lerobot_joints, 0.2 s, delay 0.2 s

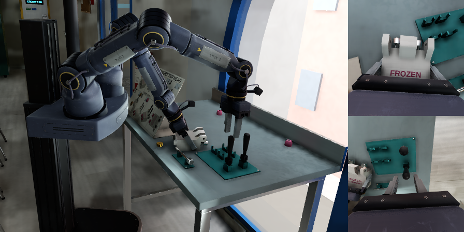R joints 9 56 20 65 -40 68 -9, 607 -210 159, 0 0 -100, 49 -87 0, 42. L joints -65 83 -39 107 22 -7 39, 470 -8 22, 55 8 -83, 14 -99 0, 104. Torso joints 589. Base. Camera 449 -1210 563, -5 94 -34, 100 6 4
{"right_j1.pos": 9.5, "right_j2.pos": 55.7, "right_j3.pos": 20.3, "right_j4.pos": 65.3, "right_j5.pos": -40.3, "right_j6.pos": 67.6, "right_j7.pos": -8.6, "right_grip.pos": 38, "left_j1.pos": -64.6, "left_j2.pos": 83.0, "left_j3.pos": -38.7, "left_j4.pos": 107.0, "left_j5.pos": 21.6, "left_j6.pos": -7.2, "left_j7.pos": 39.0, "left_grip.pos": 95, "t1.pos": 588.7, "forward.pos": 0.0, "left.pos": 0.0, "turn_left.pos": 0.0}

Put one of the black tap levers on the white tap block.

{"right_j1.pos": 10.0, "right_j2.pos": 59.4, "right_j3.pos": 18.8, "right_j4.pos": 65.1, "right_j5.pos": -41.4, "right_j6.pos": 63.9, "right_j7.pos": -8.3, "right_grip.pos": 38, "left_j1.pos": -64.3, "left_j2.pos": 82.9, "left_j3.pos": -38.6, "left_j4.pos": 106.9, "left_j5.pos": 21.5, "left_j6.pos": -7.1, "left_j7.pos": 38.9, "left_grip.pos": 85, "t1.pos": 588.6, "forward.pos": 0.0, "left.pos": 0.0, "turn_left.pos": 0.0}
